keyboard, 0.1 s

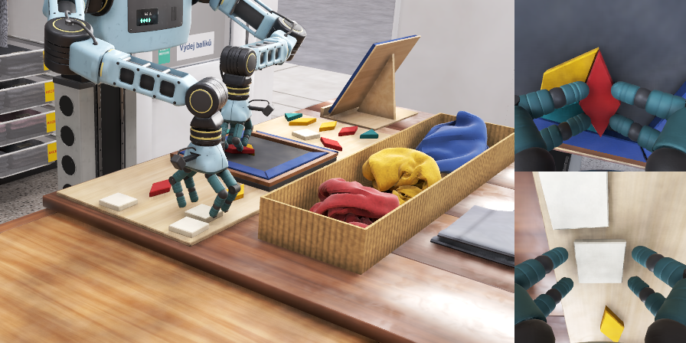R -77 564 1352, 0 100 0, -82 0 57, 61, tips 19 -38 122, 19 38 124, -19 38 124, -19 -38 123. L -26 566 1714, 0 100 -1, -25 -1 -97, 18, tips 19 17 109, 19 -17 109, -19 -17 109, -19 17 109. Base. Camera 594, 2 34 94, 100 -5 0

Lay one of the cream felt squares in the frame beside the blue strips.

R> f4 x1 index 0 -1 -1 middle 0 -1 -1 L> x15
